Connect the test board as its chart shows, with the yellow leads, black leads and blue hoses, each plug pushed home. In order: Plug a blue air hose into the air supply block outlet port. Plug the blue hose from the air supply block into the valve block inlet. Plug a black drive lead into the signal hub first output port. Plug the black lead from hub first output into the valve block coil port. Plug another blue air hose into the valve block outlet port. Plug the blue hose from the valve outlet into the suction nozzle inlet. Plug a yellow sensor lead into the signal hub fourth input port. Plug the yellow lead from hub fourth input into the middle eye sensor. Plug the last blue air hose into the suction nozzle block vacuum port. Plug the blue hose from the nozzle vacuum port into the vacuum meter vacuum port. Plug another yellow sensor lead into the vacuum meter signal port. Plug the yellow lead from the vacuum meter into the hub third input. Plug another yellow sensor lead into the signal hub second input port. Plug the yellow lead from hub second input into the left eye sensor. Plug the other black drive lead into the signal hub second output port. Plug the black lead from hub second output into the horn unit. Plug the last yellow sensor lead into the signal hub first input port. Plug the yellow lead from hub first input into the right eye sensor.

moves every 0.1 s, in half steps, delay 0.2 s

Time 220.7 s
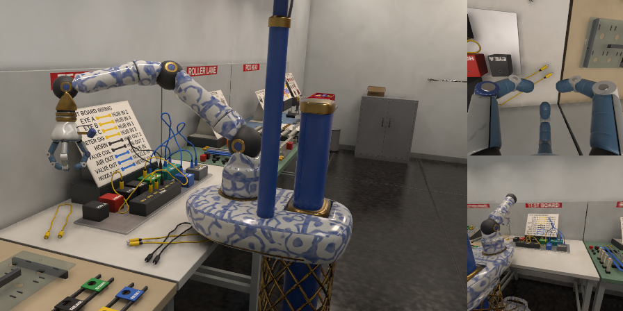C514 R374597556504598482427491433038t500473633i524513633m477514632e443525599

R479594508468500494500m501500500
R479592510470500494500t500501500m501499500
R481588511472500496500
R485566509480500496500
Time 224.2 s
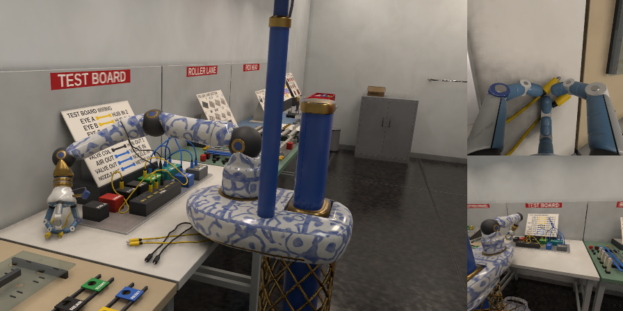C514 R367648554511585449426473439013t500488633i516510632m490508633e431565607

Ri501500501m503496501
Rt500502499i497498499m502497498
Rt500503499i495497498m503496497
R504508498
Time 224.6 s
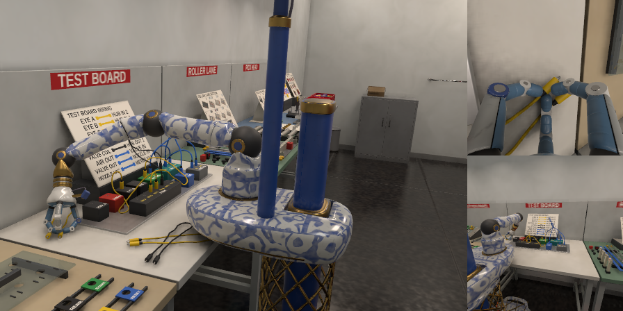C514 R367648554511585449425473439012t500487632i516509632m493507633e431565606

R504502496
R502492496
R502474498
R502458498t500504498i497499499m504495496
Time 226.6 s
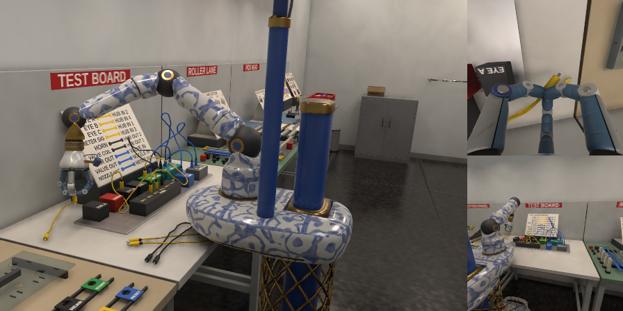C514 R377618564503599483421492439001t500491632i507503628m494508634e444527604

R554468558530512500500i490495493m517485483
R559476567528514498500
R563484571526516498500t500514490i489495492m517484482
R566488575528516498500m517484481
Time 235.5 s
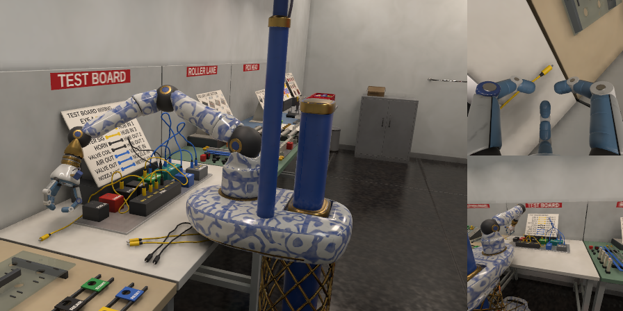C514 R362630556483585450404474488035t500474632i522513632m478513632e441544615

R496542474
R492554469t500504500i496497500m504498500
R490552473502500502500t500499499i498499499m502499499
R492544479t500503498i494497497m506497497
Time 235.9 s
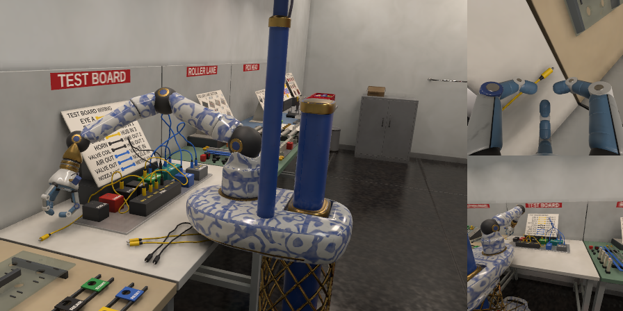C514 R361636552483585450404474488026t500479632i518510633m482510633e437549612

R493532483t500499500i501501500m499501500
R495526488500500500500t500500501
R499524492
R498518496
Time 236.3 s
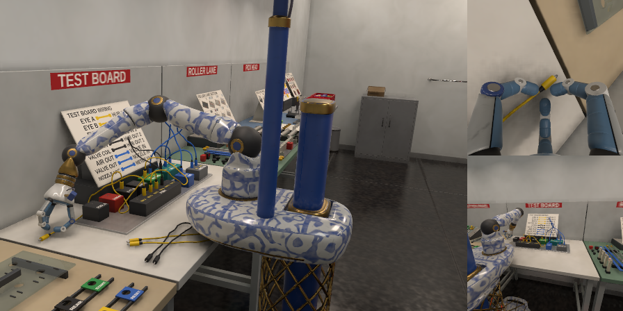C514 R359645548483585450404474487021t500480631i515509631m485509631e434554609

R500512496
hold
R500510498t500502501i498499500m502498500
Rt500504501i496498500m503497501
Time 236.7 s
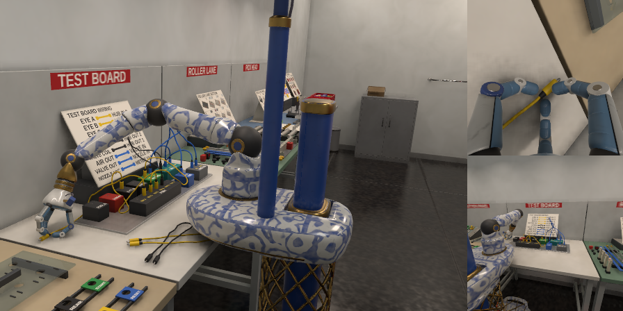C514 R359648547483585450404474487025t500480632i518510632m483511632e433555608

Rt500504501
Rt500504501i496498501m503497501
Rt500504500i500500501m504497500
Rm504497500
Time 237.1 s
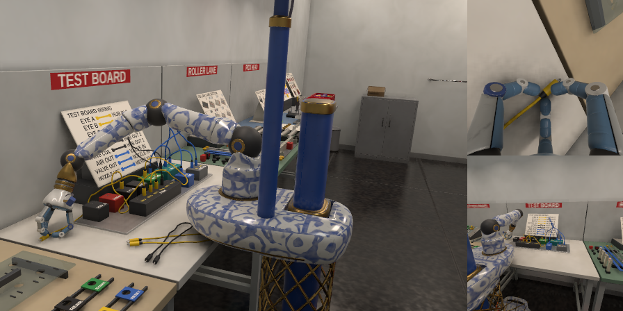C514 R359648547483585451404474487018t500484632i516509632m486509632e433555608

Rt500504500m504497500
Rt500504501i500501501m500499500
R500506498m499500500
R500500498t500501498i496499498m504497497
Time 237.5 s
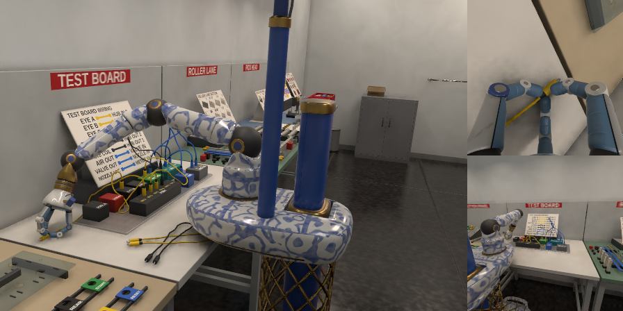C514 R359648547483585450404473488012t500488632i516508632m489507633e434555608

R498490496t500501497i495497497m506496496
R498472498t500502497i494496497m507495496
R500456500t500504498i496498499
R500450500t500504498i497499499m506496496
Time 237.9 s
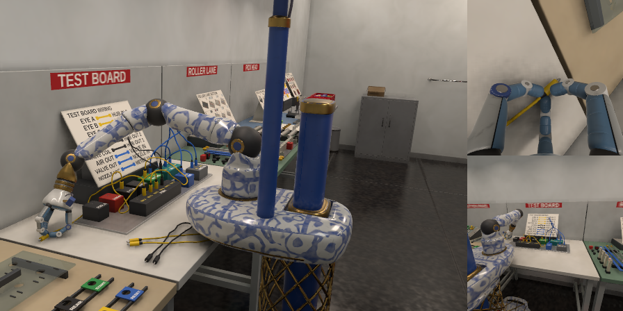C514 R359646546483585450404474487009t500489632i513507630m491506632e434554608

R500454502i497499499
R502472502t500505497i497498499m507495495
Rt500506496i496498498m508494494
Ri496497498m509494493
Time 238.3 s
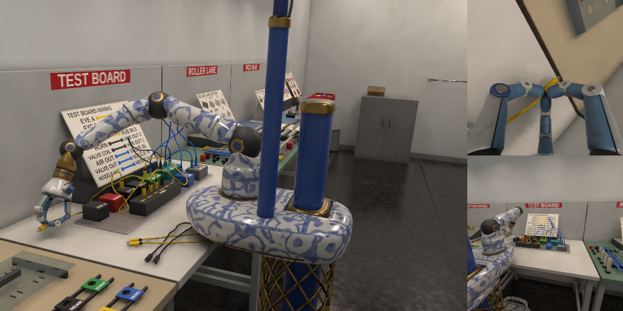C514 R359637547483585451404473488007t500489632i510506629m491506633e436548608

Rt500507496i496497498m510493493
R504492500502498500500t500508495i496497498m510493492
R518458503514492501500t500508495i496498498m511492491e511458491
R532422506526486500500e522420476
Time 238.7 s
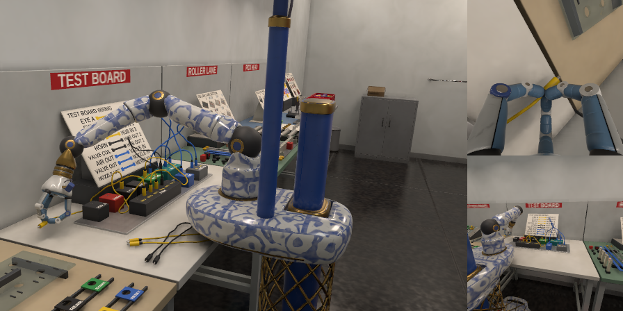C514 R359636547483585451404474487003t500490632i507504627m492507633e436547608

R540406507532482498500t500509494i495498498m512490490e529408462
R542404507534482497500t500510494i495497497m513490489e531414458
R539406509535482495500t500510493i494497496m513489488
R539406509535480495500t500511493i493496496m514488487
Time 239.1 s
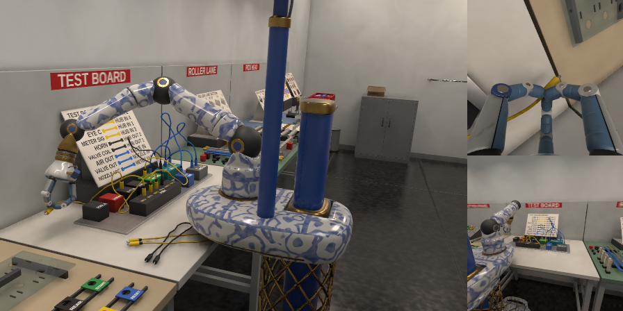C514 R366620549487593466407477472002t500491632i506503628m493507633e442529602

R540406507533480492500t500512492i492496495m515488486
R540408507533480492500m516487485
R533416511531478494500t500513490i491495493m517487484
R525428512528476496500
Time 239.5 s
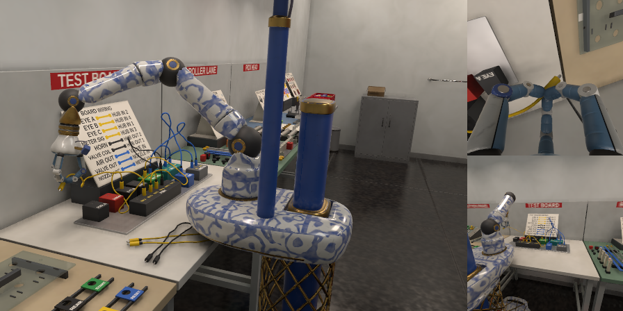C514 R375599552494599489411490455001t500491633i506503628m493508634e449515592

R517446517524474498500t500514489i489494492m518486482
R510466521520472502500
R502482524516468505500
R498494526514466507500t500511492i493496495m514488487
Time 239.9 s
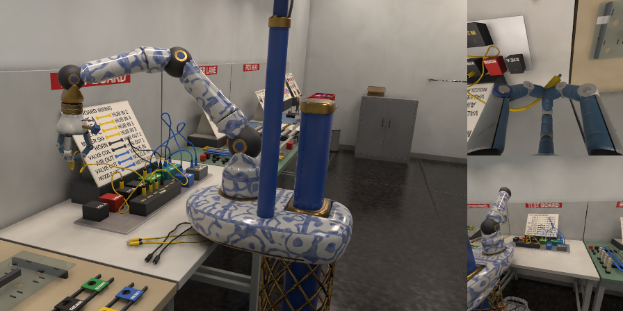C514 R380586556495600507422501438001t500492633i506503628m494508634e454509588

R496500526513466509500e515490513
R496502524513466509500t500511493i494497496m513488488
R496500526515466509500
R496500528515468507500
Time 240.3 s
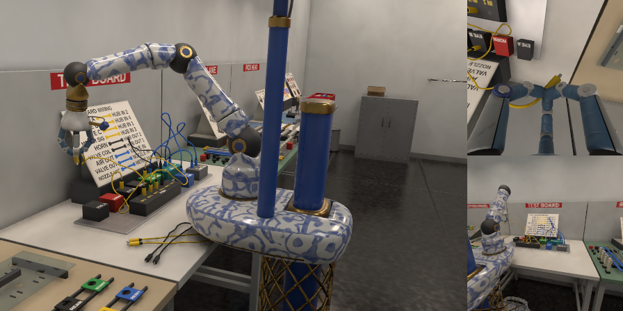C514 R379585562486598516440504420001t500491633i506503628m494508634e457507590

R496500526515468507500
R496502528517468507500i493496495m514488487
R498512528519470509500
R500524530519472511500t500511492
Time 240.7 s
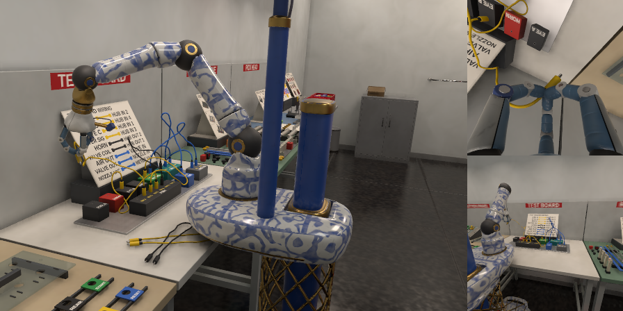C514 R378585568476594522462512408001t500492633i506503629m494508634e462504591

R501540534519476515500i492496495m514487486
R505558537521482520500t500513490i491495493m516486484
R507574539520486524500t500514489i489494491m517485482e501498492
R511586539518488523500t500515489i488493491m518485481e486506495
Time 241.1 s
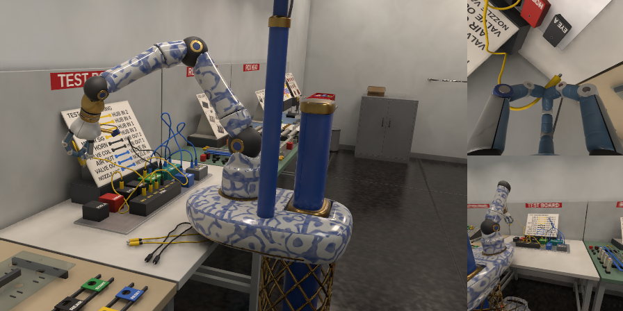C514 R377592576461587530479523405001t500492633i506503629m494508634e465502591

R513586539516490521500e474516498
R511578535513492517500
R510566531507494513500
R508554525505496508500i488493490m518484481
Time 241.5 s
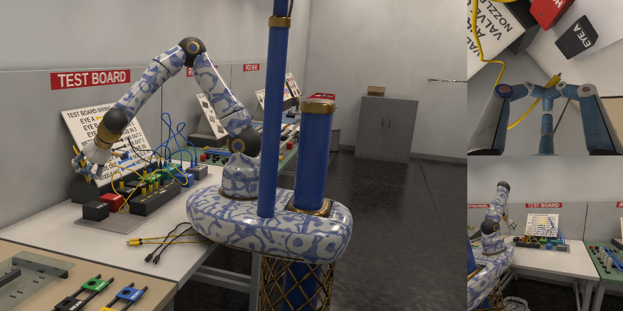C514 R378609585445575537483533407000t500492633i506503629m494508634e460505591

R505538516t500513490i490494492m517485483
R503522510502500502500t500511492i492496495m514487487
R504510506
Rm514487486
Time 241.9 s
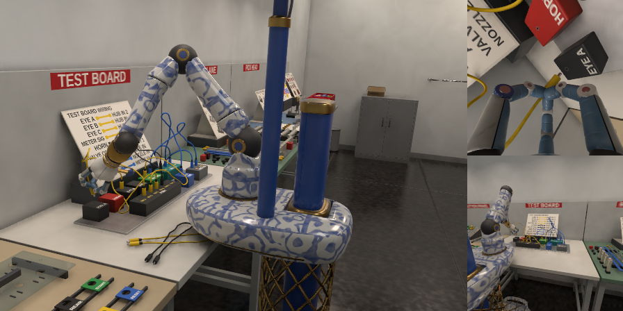C514 R380620590441571538484536408000t500492633i506503629m494508635e455510593

R500500500
hold
R500502498
R500508494
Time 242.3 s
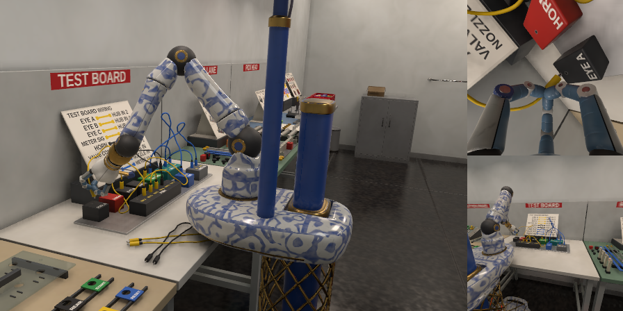C514 R380621590440571538484536408001t500492634i506503629m494508635e455510593

R499516490
R495516492
R490510497
R490506499
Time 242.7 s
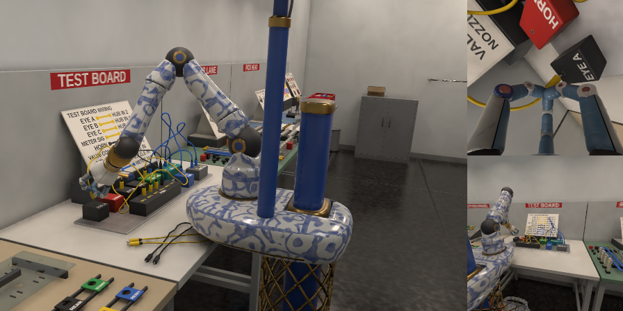C514 R380623589441571538484536408001t500492634i506503629m494508635e452512593

R492506499
R494506500
R498506500
R506504500494500494500t500512491i491495493m515486485
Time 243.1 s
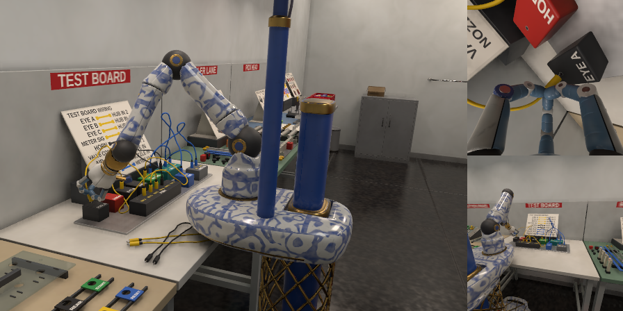C514 R378625588441571538483536408001t500492634i506503629m494508635e451514593

R516502501491500485500t500514490i490494492m516485483
R520502500489500483500t500515488i488493490m518485481
R520502500489500483500m519484480
R514500501493500489500i488493489
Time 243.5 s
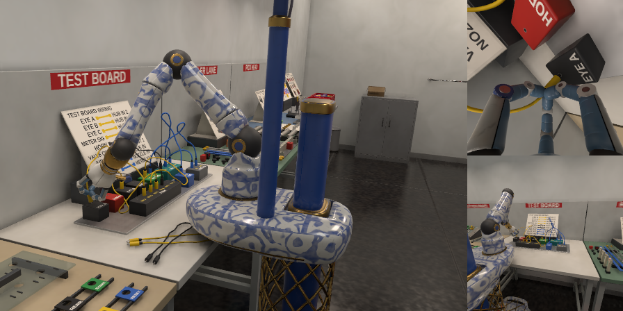C514 R379625589445576535486533407001t500492634i506503630m494508635e453512594

R506502500496500496500m520484479
hold
hold
R502508500495500492500
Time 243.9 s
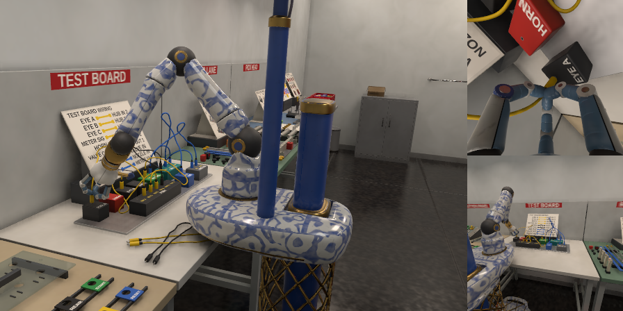C514 R381625588449580532487530405001t500492634i506503630m493508636e455510595

R504514500491500485500
R504518500493500485500
R502522500495500490500
R502524500
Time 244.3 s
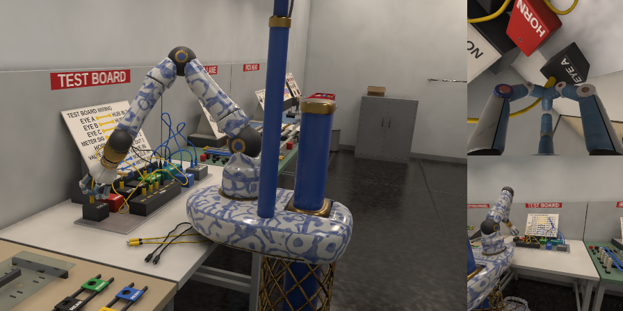C514 R382626588454584529489527404001t500492634i505503630m493508636e455511596

R504526500
R504526500
hold
hold
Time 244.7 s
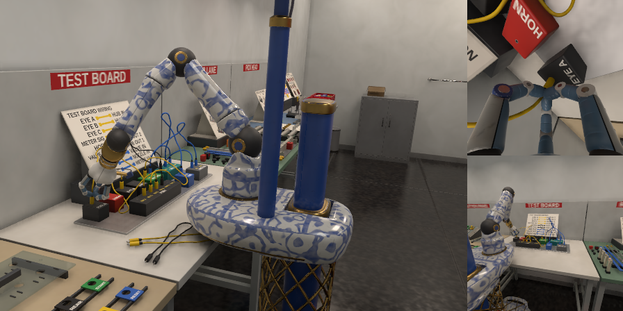C514 R382627588456585527490526404001t500491633i505503628m492507635e454511596

R502514502
R502506502i489494492m521486481
R502504502t500513492i493496495m516488486
R502502502t500505496i499499500m507494493
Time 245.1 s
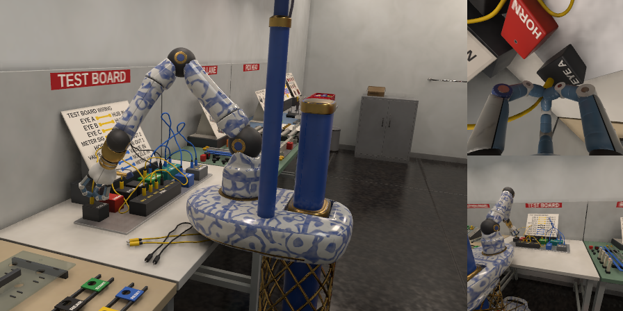C514 R382627588456586527490525404001t500491633i505503628m492507635e455511596

Rt500493499i509505503m495500497
Rt500489500i511506503m491502497
R502502500t500488500m490503497
Rt500494500
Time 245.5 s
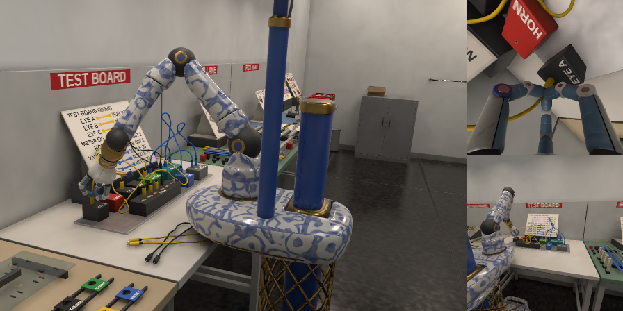C514 R382627588457586527490525404003t500490633i506503630m491507634e455511596

Rt500499499m498501500
R500498500t500499499i503502500m499501501
R502492500t500496500i505503500m497502501
R504482498
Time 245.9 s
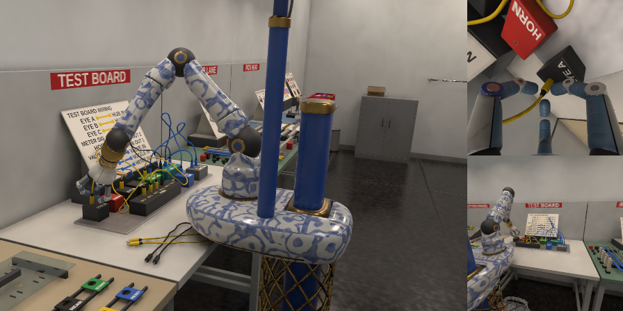C514 R382627588457586527490525404023t500480633i516509632m482510632e455511596

R508464495
R515448491i502501500m498501500
R536440479498502500500t500496500i504503500m496503500
R555440464t500498500i502501500m498501500e562454481
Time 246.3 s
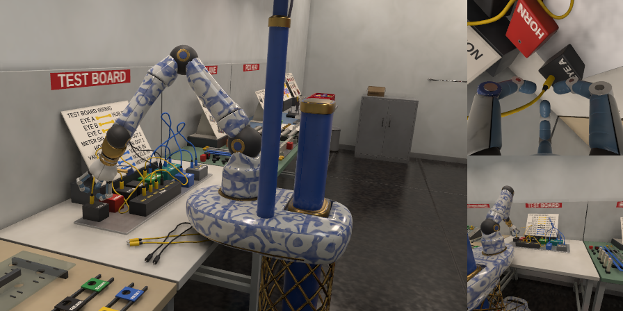C514 R383621587457586527490525404031t500476633i520512632m480512633e460506594

R553452460492506497500t500495500i505503500m495503500e555462484
R541468461484512497500t500498500i502501500m498501500
R529486462476516496500t500497500i503501500m498501500
R523498462472518496500t500499500i501500500
